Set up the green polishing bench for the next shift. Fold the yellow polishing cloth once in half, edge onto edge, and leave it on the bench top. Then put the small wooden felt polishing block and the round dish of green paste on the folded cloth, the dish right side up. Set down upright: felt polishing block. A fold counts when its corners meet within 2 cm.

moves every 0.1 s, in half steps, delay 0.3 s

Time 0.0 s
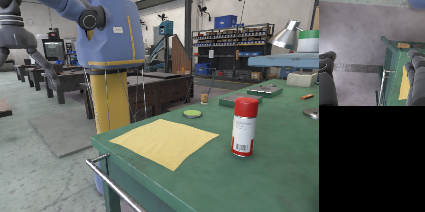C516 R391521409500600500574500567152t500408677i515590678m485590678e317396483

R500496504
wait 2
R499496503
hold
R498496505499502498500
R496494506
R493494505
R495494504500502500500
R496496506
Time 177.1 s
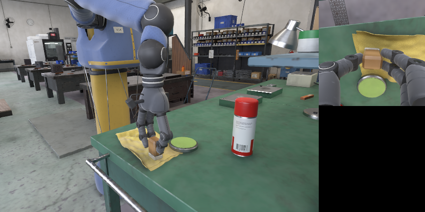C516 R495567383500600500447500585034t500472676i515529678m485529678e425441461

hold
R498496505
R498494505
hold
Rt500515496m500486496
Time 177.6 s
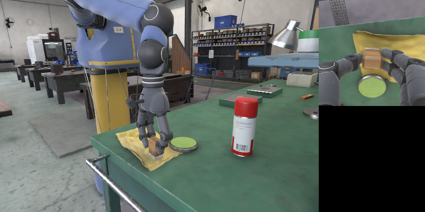C516 R495567383500600500447500585034t500472676i515529678m485529678e425441461

hold
hold
Rt500508498i500493498m500493498
Rt500501500i500501500m500501500
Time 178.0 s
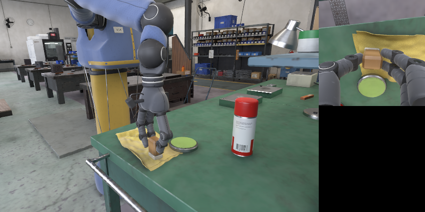C516 R495566384500600500447500585035t500471677i515529678m485528678e424440461

Rt500499499i500502500m500502500
Rt500498499i500503500m500503500
R500496504t500497499i500504500m500504500
Rt500492500i500507500m500507500
Rt500492500i500507500m500507500
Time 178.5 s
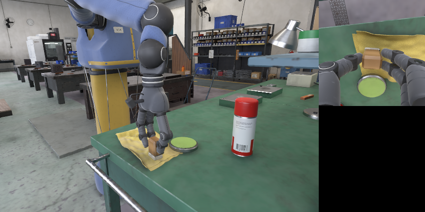C516 R495566384500600500447500585038t500470677i515530678m485530678e424440461

hold
hold
hold
hold
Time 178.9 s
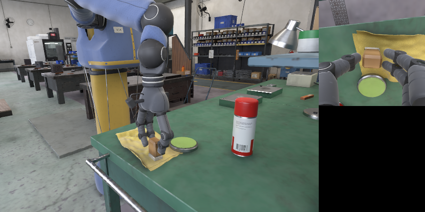C516 R495566384500600500447500585053t500462676i515537678m485537678e424440461

hold
R498474505t500491500i500508500m500508500
R501450506t500483500i500517500m500517500
R509430511500502500500t500476500i500524500m500524500
R520426520500506500500t500474500i500526500m500526500
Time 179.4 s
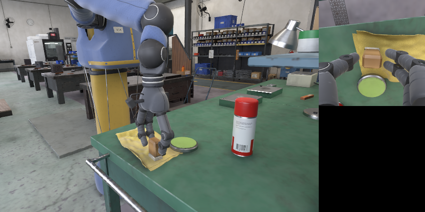C516 R495565384500600500447500585058t500459676i515540678m485540678e424439461

R535446530500518500500
R550472539501530502500
R563492549503536501500
R570496555503538501500
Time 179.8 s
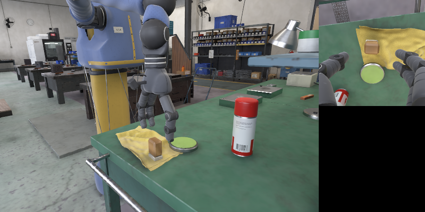C516 R499551387501600500453501588115t500430677i515568679m485568679e423432461

R565498552501538502500
R555504546500534500500
R536520532500522500500
R520534520
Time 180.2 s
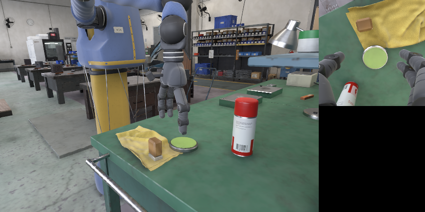C516 R514551397500600501479499598121t500427676i515571678m485571678e431434464

R508524509
R501508506
hold
hold
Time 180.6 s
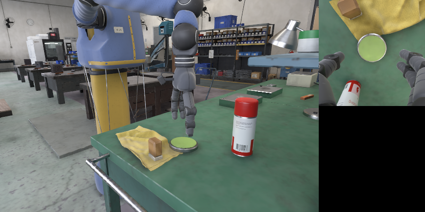C516 R519557401500600501488499599121t500427676i515571678m485571678e436439465

hold
R499496503
hold
hold
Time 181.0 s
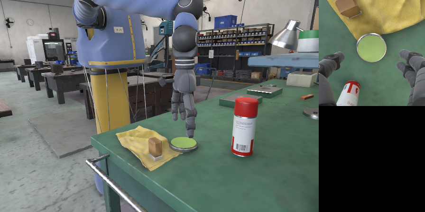C516 R519557401500600501488499599121t500427676i515571678m485571678e435439465

R499496503
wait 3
R500516504e521514508
R497538503e523530507
R497554503
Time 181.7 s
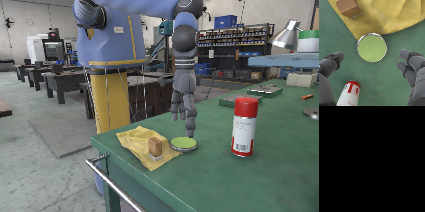C516 R519557401500600501488499599121t500427676i515571678m485571678e436439465

R497558503
R500548504
R500532504
R500520504
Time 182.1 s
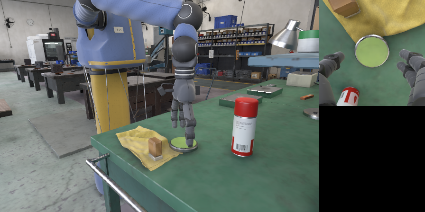C516 R519567401500600501488499599121t500427676i515571678m485571678e438445466

R500516504
R500506504
hold
hold
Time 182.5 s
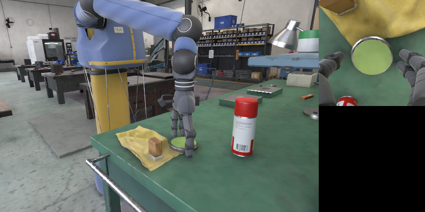C516 R519574401500600501488499599121t500427676i515571678m485571678e439449466

Rm500501500
hold
R499498503
R499500503
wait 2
Rt500509501i500492500m500492500
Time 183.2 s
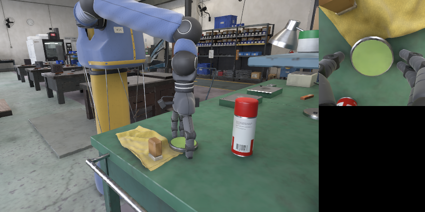C516 R519574401500600501488499599122t500427676i515571678m485572678e439449466

Rt500512500i500489500m500489500
Rt500512500i500489500m500489500
R498502505i500488500m500488500
Rt500506500i500488500m500488500
Rt500505500i500488500m500488500
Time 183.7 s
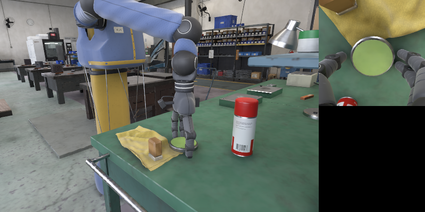C516 R519574401500600501488499599105t500436676i515563678m485563678e439449466

Rt500507500i500499500m500499500
R499502503500500500500t500499500i500499500m500499500
Rt500505501i500494500m500494500
Rt500511501i500488500m500488500
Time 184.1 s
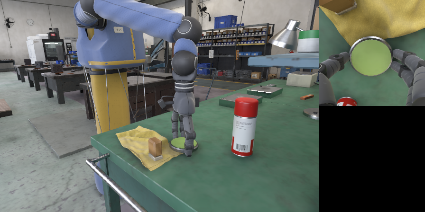C516 R519574401500600501488499599093t500439676i515555678m485555678e439449467

Rt500514500i500486499m500486499
Rt500517499i500484499m500484499
Rt500518499
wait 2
R498482505
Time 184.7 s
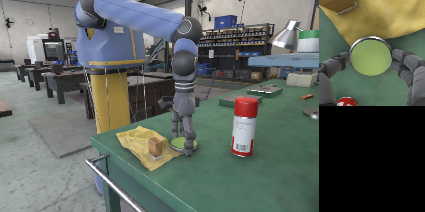C516 R519574401500600501488499599090t500441677i515553678m485553678e439449467

R498462505
R492442508
R485436511500502500500
R480452513500512500500
R480474515500526500500
R477488517501534502500
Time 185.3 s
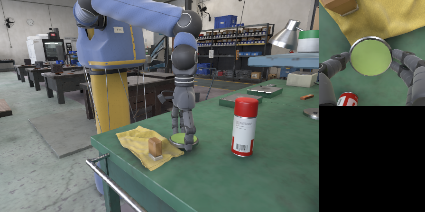C516 R518566401500600501488499599090t500441677i515553678m485553678e434443464

R473492518503536501500
R469492520502536499500
R464494522500536500500e459504487
R464492522500536500500e462500488
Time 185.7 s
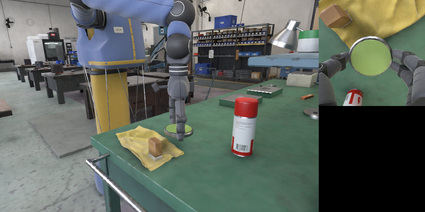C516 R514561404500600501508499600090t500441677i515553678m485553678e425441461

R466494522500534500500e466500491
R468496516500534500500
R467498514502536499500
R460500509502534499500
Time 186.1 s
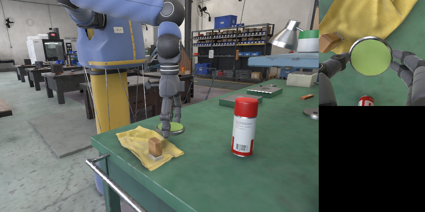C516 R506561408501600501534499594090t500441677i515553678m485553678e414440459

R448504501501532502500
R441508491500530500500
R440512483500528500500e463504495
R452520484500520500500e479502496
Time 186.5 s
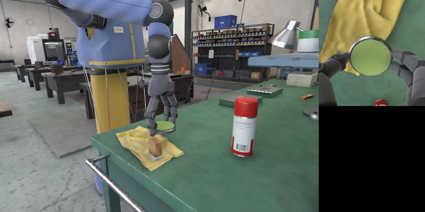C516 R498562410501600501557499582090t500441677i515553678m485553678e404442457

R474524492500512500500
R488530499
R498528501
R501520502500500500500
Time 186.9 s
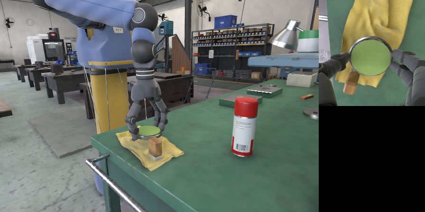C516 R487566407501600500571499571090t500441677i515553678m485553678e396443456

R500514504
R500506504
hold
R499494503
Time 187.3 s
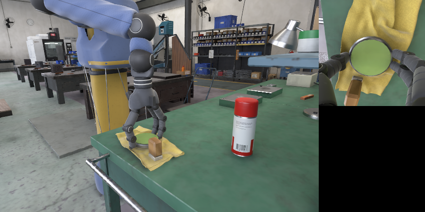C516 R486572406501600501572499569090t500441677i515553678m485553678e397447456

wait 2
Ri500485499m500485499
Rt500512500i500490500m500490500
Rt500501501i500503501m500502501
Rt500493500i500512500m500512500
R500496504t500491500i500513500m500513500
Rt500491499i500512499m500512499
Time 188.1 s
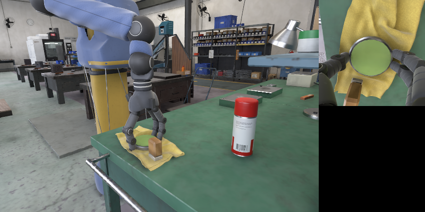C516 R486573406501600501572499570091t500440677i515554678m485554678e397447456

Rt500496500i500505500m500506500
Rm500502500
Rt500501500m500499500
hold
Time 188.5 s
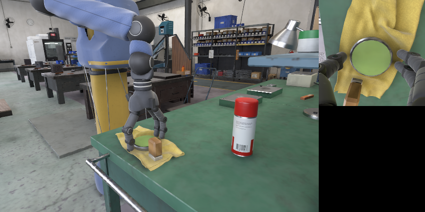C516 R486573406501600501572499569113t500431677i515567678m485567678e397447456

Rm500499500
R501494502
hold
R499492503
R499490503
R499474503
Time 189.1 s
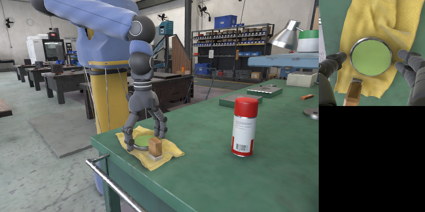C516 R486573406501600501572499569112t500432677i515567678m485567678e397447456

R500458504
R497436508
R492422512e491452500
R477420528e474434500
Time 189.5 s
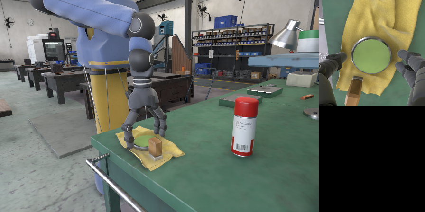C516 R486568406501600501572499569112t500432677i515567678m485567678e396444456

R458430544
R445442559
R440452563e432458504
R448466556e448458505
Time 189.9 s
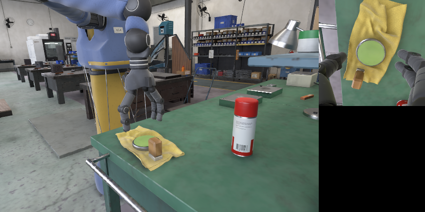C516 R482553412501600500572499570112t500432677i515567678m485567678e387433456

R464474542e467480504
R483486525e487498501
hold
hold
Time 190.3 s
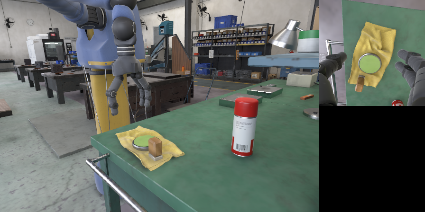C516 R471545423502600500572499570112t500432677i515567678m485567678e373425457

hold
hold
hold
R499496503
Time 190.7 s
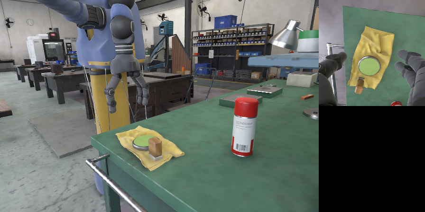C516 R471545424501600501572499569112t500432677i515567678m485567678e373425457

hold
hold
hold
hold
R500496504
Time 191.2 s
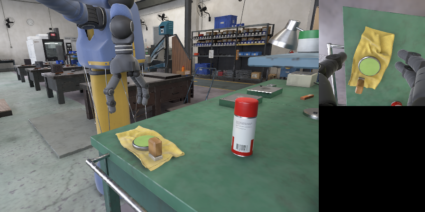C516 R470545424501600501572498570112t500432677i515567678m485567678e373425457

hold
hold
hold
hold
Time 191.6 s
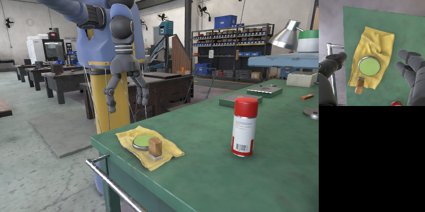C516 R471545424501600501572499570112t500432677i515567678m485567678e373425457

hold
hold
hold
hold
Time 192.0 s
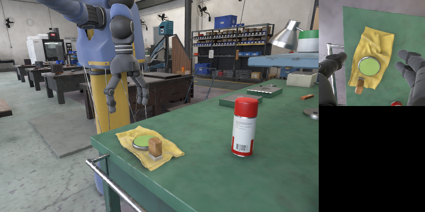C516 R471545424501600501572499570112t500432677i515567678m485567678e373425457

done
